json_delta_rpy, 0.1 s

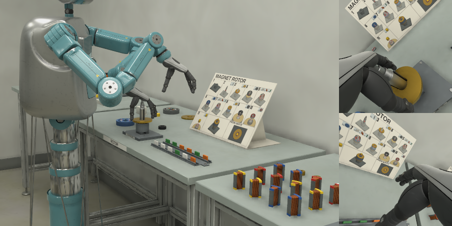R 513 -198 240, 0 0 -100, 100 0 0, 96, tips 15 -12 123, 21 106 124, 4 106 125. L 354 -18 88, 1 -4 -100, -90 -44 1, 95, tips 15 0 124, 22 -100 125, 4 -122 122. Base. Camera 430 -2204 551, 2 98 -20, 100 -2 1

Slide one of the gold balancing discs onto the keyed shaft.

{"left": {"index": {"index_x": -0.1, "index_y": -2.3, "index_z": 0.6}, "middle": {"middle_x": 0.0, "middle_y": 3.2, "middle_z": 1.1}}}
